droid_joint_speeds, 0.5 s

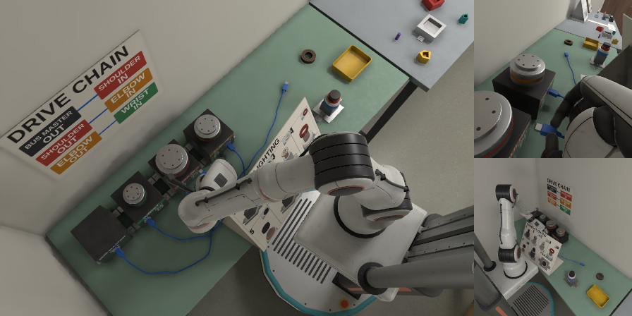R joints -40 26 116 -63 73 153, 521 171 90, 37 0 -93, -13 -99 -5, 2, tips 24 49 154, 26 81 157, 9 64 89, -14 61 80, -31 59 72. Torso joints 587. Base. Camera 232 398 1245, 20 -27 -94, -82 -57 -1

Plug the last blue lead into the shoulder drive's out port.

[-0.07, 0.31, -0.14, -0.08, -0.01, 0.30, 1.00, 0.000, 0.000, 0.000, 0.000, 0.000, 0.000, 0.000, 0.000, 0.000, 0.000, 0.000, 0.000, 0.000, 0.000, 0.000, 0.000, 0.000, 0.000, 0.000]
